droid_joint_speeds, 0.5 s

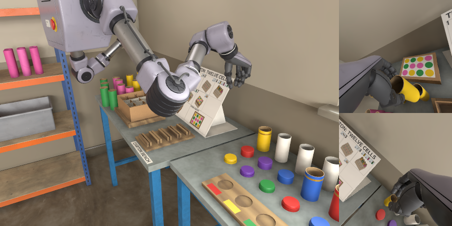R joints -6 49 132 34 -79 32, 438 -381 1074, 0 1 -100, 100 -1 0, 21, tips 15 29 124, 22 65 125, 5 65 125, -11 40 66, -27 37 60. L joints 4 17 124 4 -93 23, 462 360 1037, 0 1 -100, -95 -30 -1, 44, tips 15 -17 124, 23 -76 125, 5 -75 125, -12 -42 56, -28 -40 51. Torso joints 558. Base. Camera -318 -987 1374, 54 74 -40, 80 -60 -4

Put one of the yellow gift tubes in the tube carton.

[0.01, -0.03, 0.00, -0.01, -0.02, -0.02, 0.78, 0.000, 0.000, 0.000, 0.000, 0.000, 0.000, 0.000, 0.000, 0.000, 0.000, 0.000, 0.000, 0.000, 0.000, 0.000, -0.18, -0.68, 0.35, -0.42, -0.11, -0.61, 0.70, 0.000, 0.000, 0.000, 0.000, 0.000, 0.000, 0.000, 0.000, 0.000, 0.000, 0.000, 0.000, 0.000, 0.000, 0.000, 0.000, 0.000, 0.000, 0.000]
